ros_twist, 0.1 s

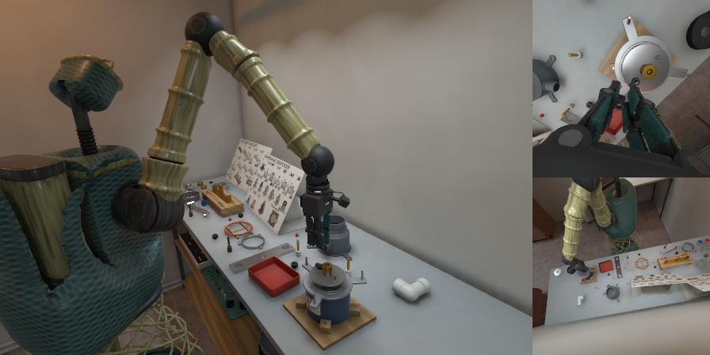R 263 -646 210, 1 1 -100, -98 18 -1, 16. Base. Camera -473 -921 667, 82 48 -32, 49 -87 -7

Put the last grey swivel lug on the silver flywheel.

twist: {linear: {x: -0.150, y: -0.169, z: 0.010}, angular: {x: -0.03, y: -0.01, z: -0.70}}
gripper: {position: 0.011}
cmd_vel: {linear: {x: 0.000, y: 0.000}, angular: {z: 0.00}}
